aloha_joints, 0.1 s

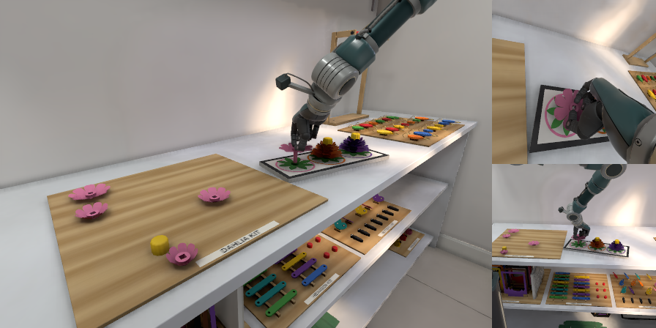R joints 16 85 -68 108 8 -46 128, 369 -455 55, 12 11 -99, 62 -79 -1, 6, tips 17 32 106, 18 64 107, 6 44 68, -10 41 60, -22 40 55. Torso joints 811. Base. Camera 100 158 261, 54 -77 -35, -82 -57 -2
[0.278, 1.482, -1.191, 1.880, 0.140, -0.806, 2.243, 0.06, 0.017, 0.032, 0.106, 0.018, 0.064, 0.107, 0.006, 0.044, 0.068, -0.010, 0.041, 0.060, -0.022, 0.040, 0.055, 0.811, 0.000, 0.000, 0.000]

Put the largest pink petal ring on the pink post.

[0.276, 1.478, -1.192, 1.874, 0.136, -0.805, 2.245, 0.03, 0.018, 0.034, 0.105, 0.018, 0.062, 0.106, 0.006, 0.044, 0.068, -0.010, 0.041, 0.060, -0.021, 0.041, 0.054, 0.811, 0.000, 0.000, 0.000]
